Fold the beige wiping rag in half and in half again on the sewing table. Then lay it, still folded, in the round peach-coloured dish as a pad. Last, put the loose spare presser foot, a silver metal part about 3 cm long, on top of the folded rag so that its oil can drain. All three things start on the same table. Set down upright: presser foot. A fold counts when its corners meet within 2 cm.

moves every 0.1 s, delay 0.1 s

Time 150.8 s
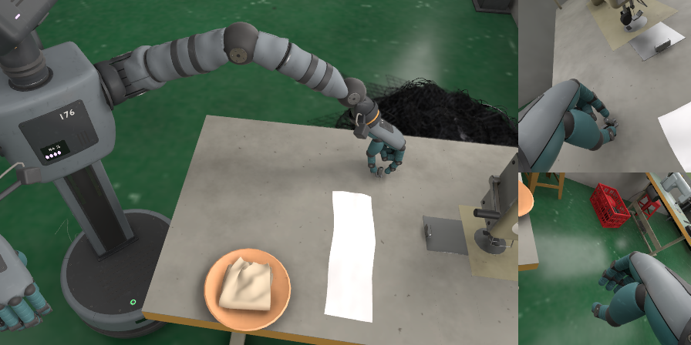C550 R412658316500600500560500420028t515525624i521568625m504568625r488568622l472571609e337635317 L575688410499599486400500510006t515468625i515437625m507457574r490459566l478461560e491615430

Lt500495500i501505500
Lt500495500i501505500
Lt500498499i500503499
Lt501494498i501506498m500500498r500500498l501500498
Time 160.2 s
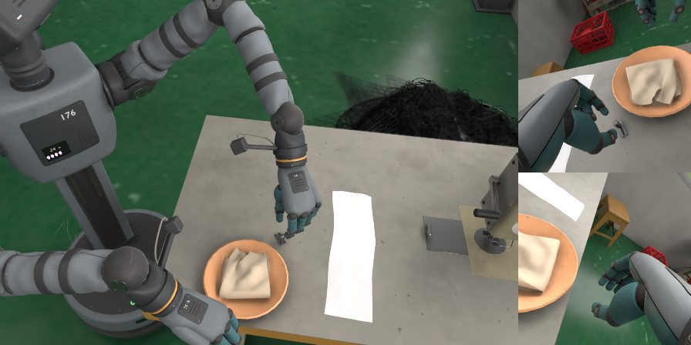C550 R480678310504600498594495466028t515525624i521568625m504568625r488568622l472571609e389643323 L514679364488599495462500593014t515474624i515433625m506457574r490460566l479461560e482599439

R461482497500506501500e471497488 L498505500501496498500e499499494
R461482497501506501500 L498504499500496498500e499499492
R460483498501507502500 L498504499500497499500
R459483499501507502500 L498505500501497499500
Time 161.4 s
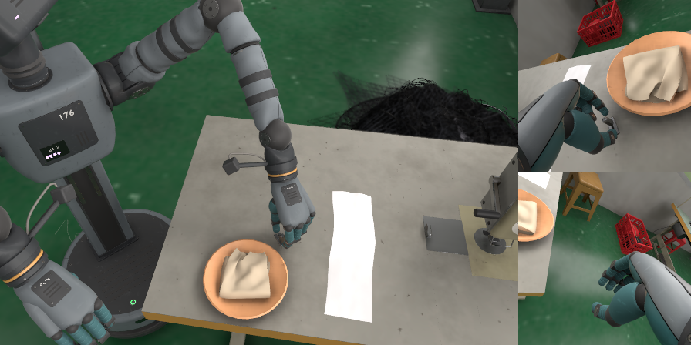C550 R436660309500600500582499443028t515525624i521568625m504568625r488568622l472571609e353637314 L513688363492600496455500589014t515474624i515433625m506457574r490460566l479461560e482599433

R499500501500501500500
hold
R499500501500500500500 Lt500495500i500505500
hold
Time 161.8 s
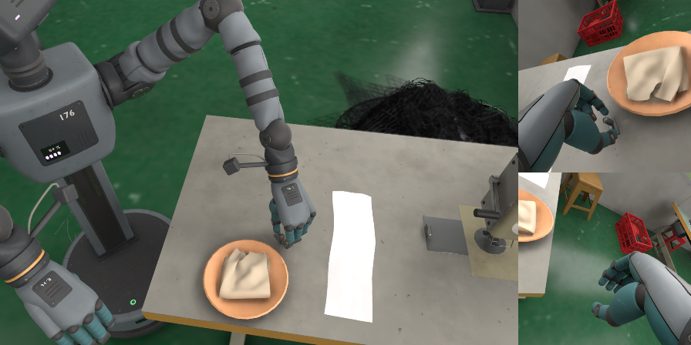C550 R436660309500600500582500442028t515525624i521568625m504568625r488568622l472571609e354637314 L513688363492600496455500589014t515474624i515433625m506457574r490460566l479461560e482599433

Li500505500
Lt500496500i500505500
Li501505500
Lt500498499i500504499
Lt500493498i501507497m500500497r500500497l500500498
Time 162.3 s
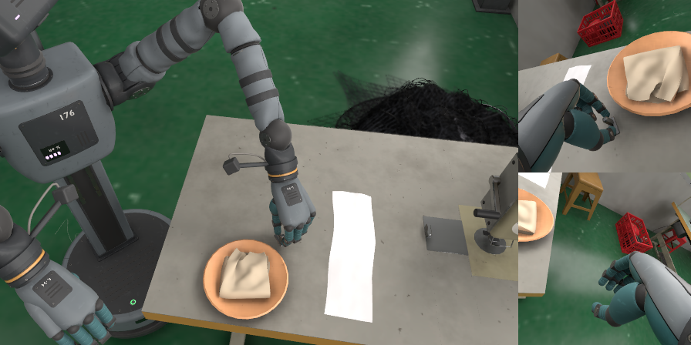C550 R436661309500600500582500442028t515525624i521568625m504568625r488568622l472571609e354637314 L513688363492600496455500589006t515469625i515438626m506457574r490460566l479461560e482599433

Lt501492497i501508497l501500497
L499498500t501490498m500500497
L499494500i501508498m500500497r500500497l501499497
L499488501m500500497
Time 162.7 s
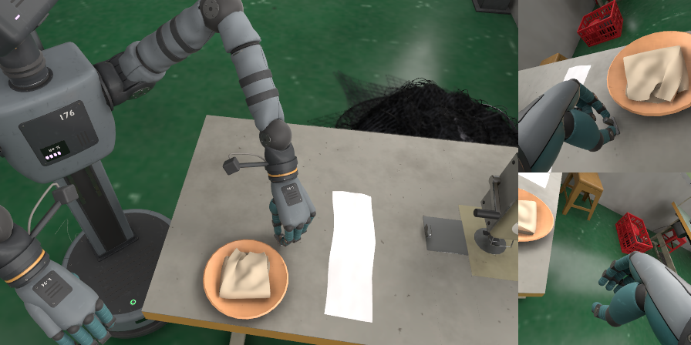C550 R436661309500600500582500442028t515525624i521568625m504568625r488568622l472571609e354637314 L513688363492600496455500589005t515468624i516440625m506456571r490460563l479461557e482599433

L499483501t500494498m500500497r500500497l500500498
L499485501t500495499i501505499m500500497r500500497l500500498
L499492500i501503499m500500497l500500498
Lm500500497r500499497l500499498
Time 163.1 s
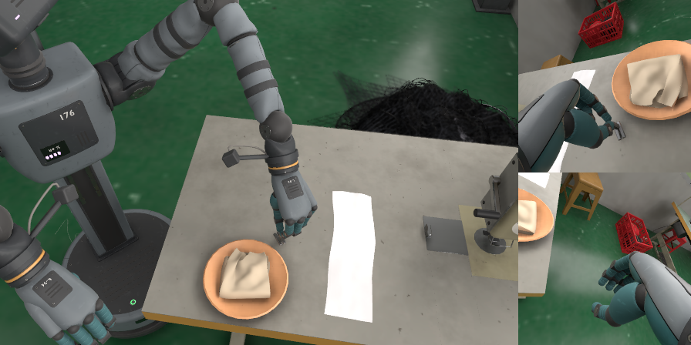C550 R436661309500600500582500442028t515525624i521568625m504568625r488568622l472571609e354637314 L513682363492600496455500589000t516460622i517447623m507456568r491460560l479460554e480596434

L499499500t499502502i499498502m500500507r499500507l500501506
Lt499500501
Lt499499501i499499502
Lt500500501r500500502
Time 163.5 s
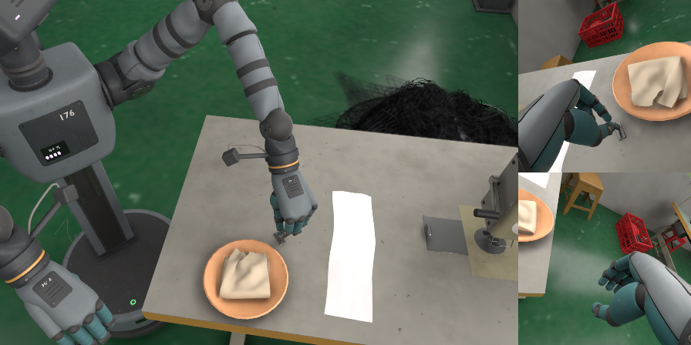C550 R436661309500600500582500442028t515525624i521568625m504568625r488568622l472571609e354637314 L513681363492600496455500589000t515461624i516445625m507457572r490460564l479461558e480596434

Lt500508501i499492500r500500501
Lt500512500i499489499
hold
hold
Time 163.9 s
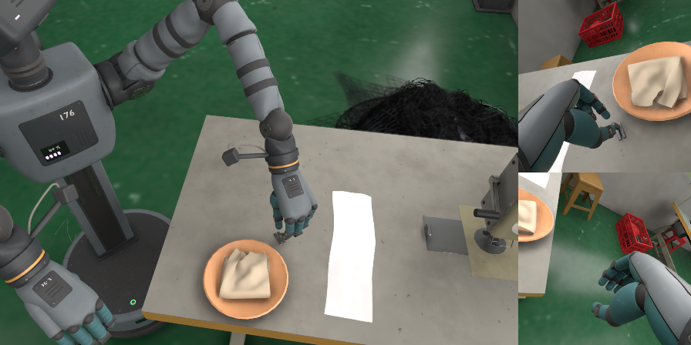C550 R436661309500600500582500442028t515525624i521568625m504568625r488568622l472571609e354637314 L513681363492600496455500589006t515469625i515438625m507456574r490460566l479461560e480596434

hold
hold
L498504502500499500500
L498511503500498500500
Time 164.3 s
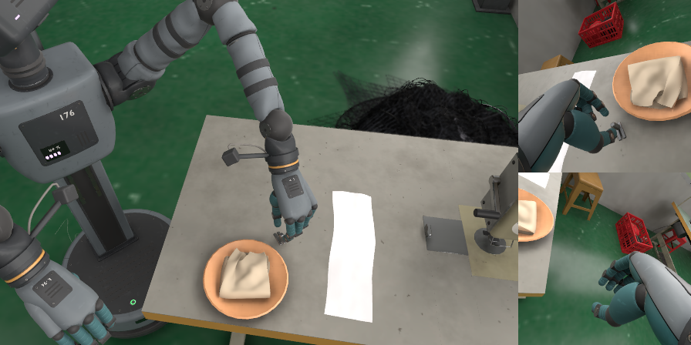C550 R436661309500600500582500442028t515525624i521568625m504568625r488568622l472571609e354637314 L513682363492600496455500589012t515472624i515435625m507456574r490460566l479461560e480596434

L498513502
L499511501
L499508501
L499505501
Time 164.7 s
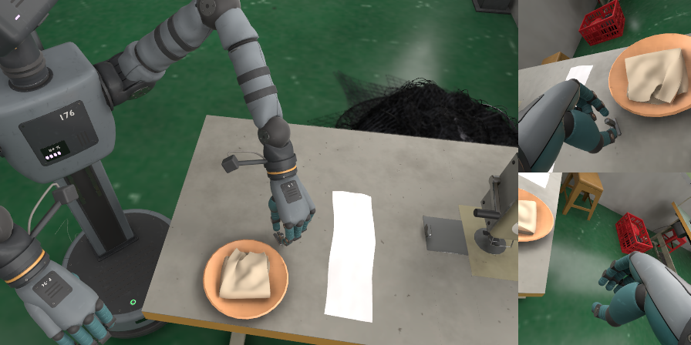C550 R436661309500600500582500442028t515525624i521568625m504568625r488568622l472571609e354637314 L513687364492600496453500588012t515472624i515435625m507456574r490460566l479461560e481597433

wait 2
Lt500498500i500499500
Lt500495500i500503500
Lt500495500i500503501
Lt500495500
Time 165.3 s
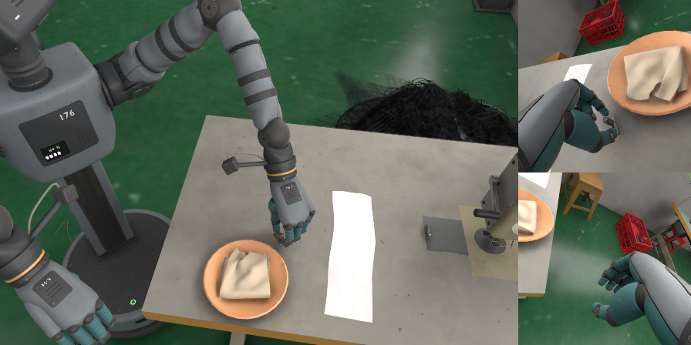C550 R436661309500600500582500442028t515525624i521568625m504568625r488568622l472571609e354637314 L513688364492600496453500588010t515471624i515435625m507456574r490460566l479461560e482598433

Lt500496500i500504500
Lt500499499i500503499
Lt501495498i501507498m500500499r500499498l500499499
Lt501492497i502509497m500500497r500500497l501500497
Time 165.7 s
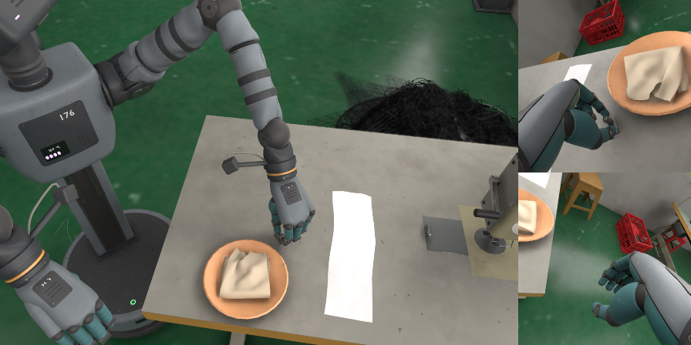C550 R436661309500600500582500442028t515525624i521568625m504568625r488568622l472571609e354637314 L513688364492600496453500588006t515468624i515438626m507456574r490460566l479461560e482598433

Li501508498
Lm500500497r500500497l501499497
Lm500500497r500500497l501499497
Lm500500497
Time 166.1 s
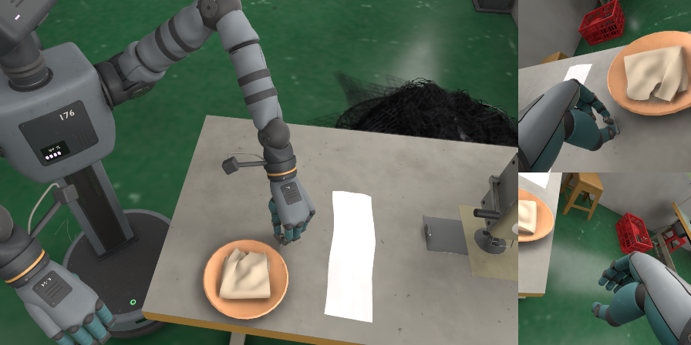C550 R436661309500600500582500442028t515525624i521568625m504568625r488568622l472571609e354637314 L513688364492600496453500588004t515467624i515439625m507456570r490460562l479460556e482598433

Lm500500497r500500497l500500498
hold
Lm500500497r500499497l500500498
L499500501
L499501501
Lm500500497r500499498l500499498
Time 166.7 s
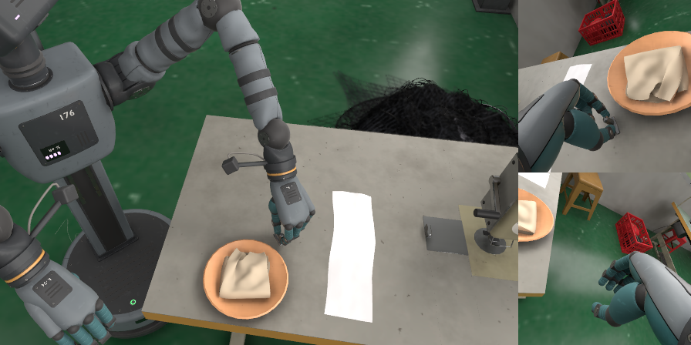C550 R436661309500600500582500442028t515525624i521568625m504568625r488568622l472571609e354637314 L513688364492600496453500589004t515466624i515439625m507456566r490459558l479460553e482598433

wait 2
Lt500496499i501505498m500499500
Lt500499500i500501500m500500501r500500501l500500501
Lt500501500i500499500
Lt500502500i500499500
Lt500502500i500498500
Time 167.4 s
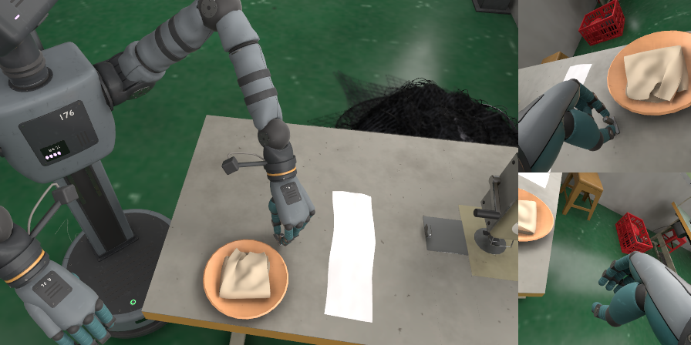C550 R436661309500600500582500442028t515525624i521568625m504568625r488568622l472571609e354637314 L513688364492600496453500588006t515467624i515437626m507456564r490459557l478459552e482598433

Lt500502500
hold
Lt500501500
L499497500
L499489500
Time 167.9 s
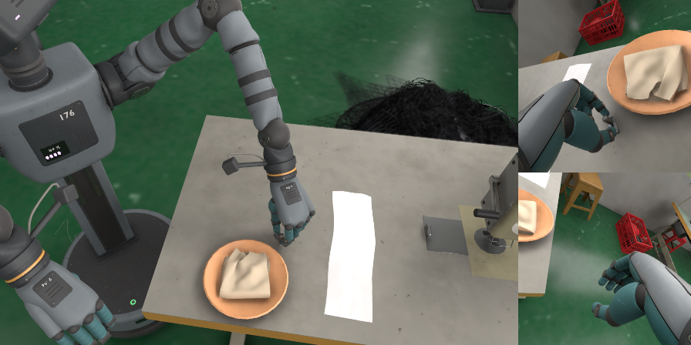C550 R436661309500600500582500442028t515525624i521568625m504568625r488568622l472571609e354637314 L513688364492600496453500589009t515470624i515436626m507456564r490459557l478459552e482598433

L499484500499502499500i500499500m500500502r500500502l501501502
L499489501499509498500t500501501r500500504l501501504
L499497501499515497500m499501507r500501503
L499500500499517497500m499500505
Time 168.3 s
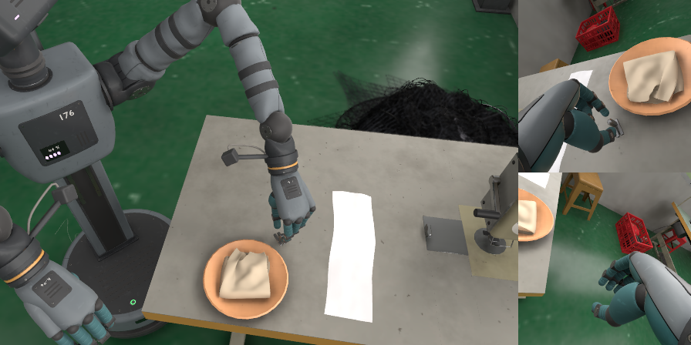C550 R436660309500600500582500442028t515525624i521568625m504568625r488568622l472571609e354637314 L513684364494600496462501592010t515470624i515435626m507456566r490459560l479460555e481598436

L499499500499517497500t500501500r500500502l500500502
L499498501499517496500m500500502r500500502
L498499501499517496500m500500502l500500502e512521512
L498499501498517497500m500500502r500500502l500500502
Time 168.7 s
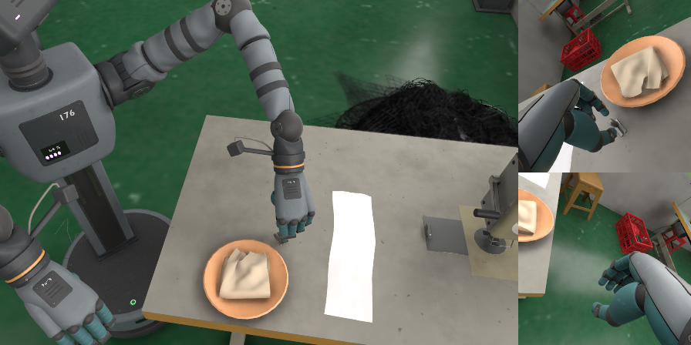C550 R436661309500600500582500442028t515525624i521568625m504568625r488568622l472571609e354637314 L513684364498600496488504599011t515471624i515434626m506457571r490459562l479460557e486605442

L499499501498517497500m500500502
L499498501499517497500m500500502r500500502
L498498501499517497500m500500502r500500502l500501501
L498499501498517496500
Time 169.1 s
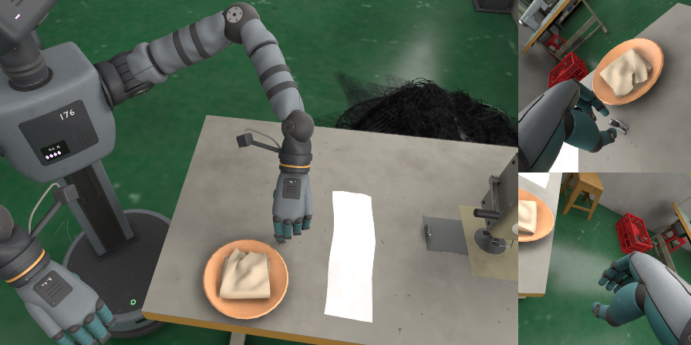C550 R436661309500600500582500442028t515525624i521568625m504568625r488568622l472571609e354637314 L513683364501600494514506599011t515472624i515434626m506457573r490459565l478460559e490613446

L498499501498517496500
L498499501499517497500
L498499500499517497500
L498499500499517497500
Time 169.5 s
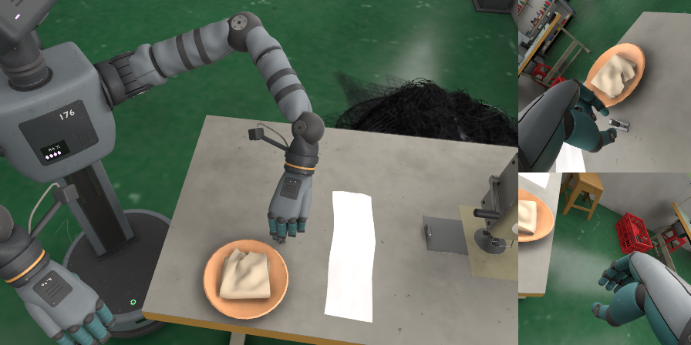C550 R436661309500600500582500442028t515525624i521568625m504568625r488568622l472571609e354637314 L513683364505599491540507591011t515472624i515434626m506457574r490459566l478461560e492618445

L498499501499518496500
L498499501499518496500
L498499501499517497500
L499499501499517497500
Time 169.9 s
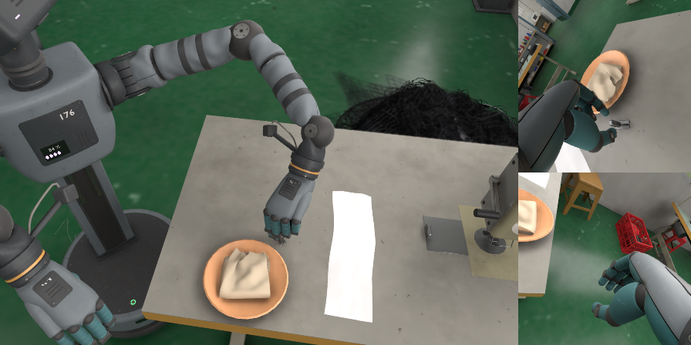C550 R436661309500600500582500442028t515525624i521568625m504568625r488568622l472571609e354637314 L513683364507599487564505577011t515472624i515434626m506457574r490459566l478461560e493620441

L499499501499517496500
L498499501499517496500
L498498500499517497500
L499499501499517497500
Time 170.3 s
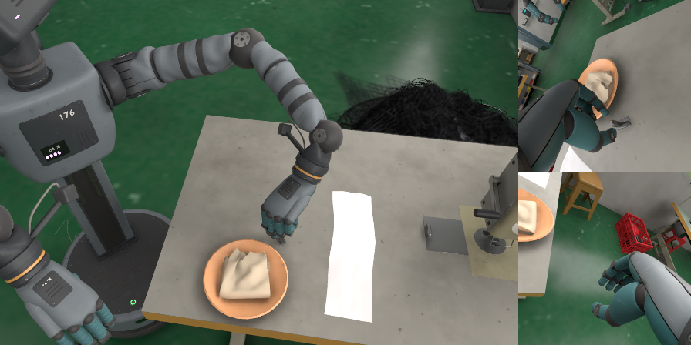C550 R436661309500600500582500442028t515525624i521568625m504568625r488568622l472571609e354637314 L513683364508598484582503558011t515472624i515434626m506457574r490459566l478461560e494621435

L498499501499515497500
L498499501500508498500
hold
hold
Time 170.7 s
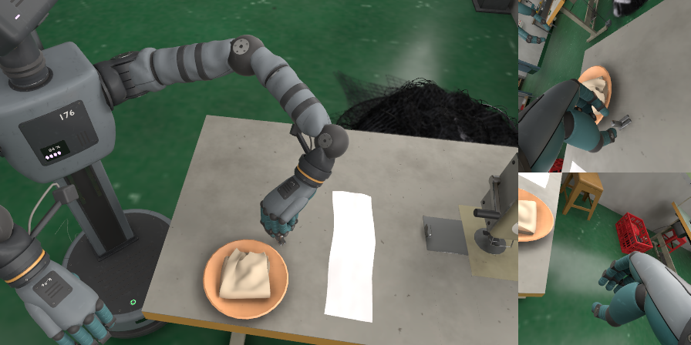C550 R436661309500600500582500442028t515525624i521568625m504568625r488568622l472571609e354637314 L513682364509598481591500543011t515472624i515434626m506457574r490459566l478461560e494622431

L498508500500498500500
L497516499500497500500
L498515500500497500500
L499509500
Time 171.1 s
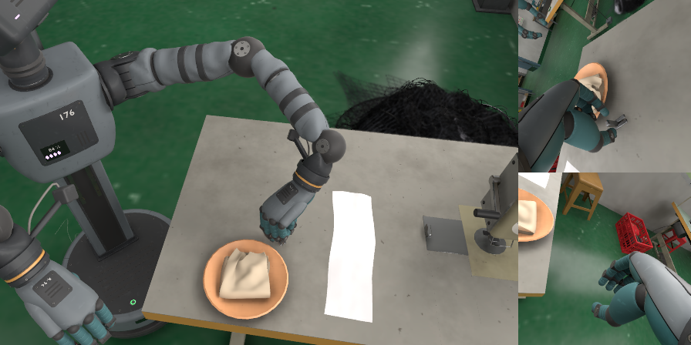C550 R436661309500600500582500442028t515525624i521568625m504568625r488568622l472571609e354637314 L513687364509598482589500545011t515472624i515434626m506457574r490459566l478461560e494623431

hold
L498500501
hold
hold
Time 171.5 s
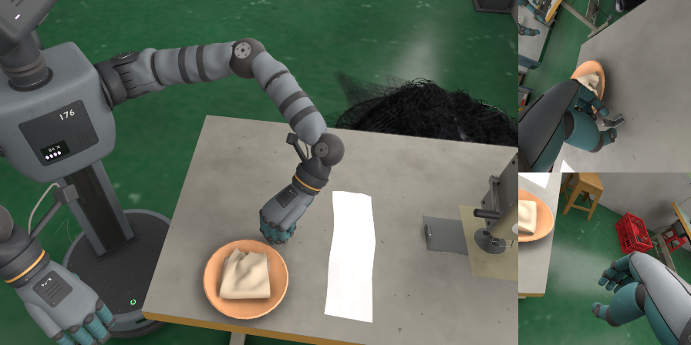C550 R436661309500600500582500442028t515525624i521568625m504568625r488568622l472571609e354637314 L513689364509598482589500546011t515472624i515434626m506457574r490459566l478461560e494624431

Lt500497500i500504500
Lt500495500i500506500
Lt500495500i500506500
Lt500495500i500506500
Lt500495500i501506500
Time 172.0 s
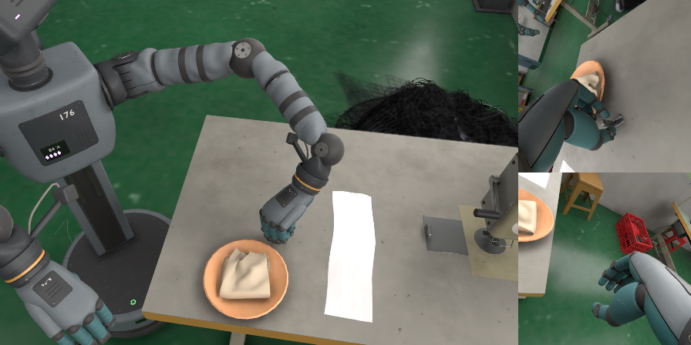C550 R436661309500600500582500442028t515525624i521568625m504568625r488568622l472571609e354637314 L513689364509598482589500546005t515468624i515439626m506457574r490459566l478461560e494624431

Lt500498500i500503500
Lt500496499i501506498
Lt501493497i502508496m500500497r500500497l501500497
Li501508497
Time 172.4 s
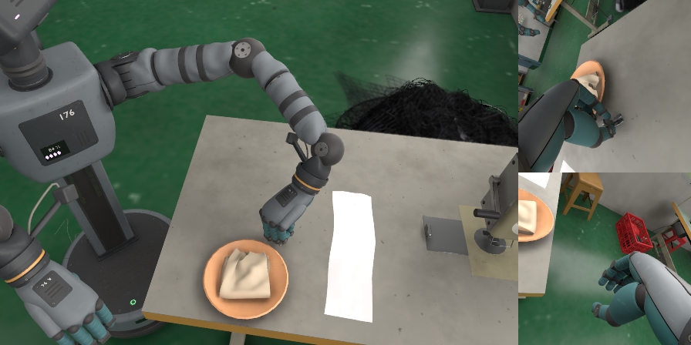C550 R436661309500600500582500442028t515525624i521568625m504568625r488568622l472571609e354637314 L513688364509598482589500546002t515466625i516442626m506457574r490459566l478461560e494624431

Lt501490497i501509497m500500497
Li501509498m500500497r499500497l501499497
Lt501491498m500500497
Lm500500497r500500497
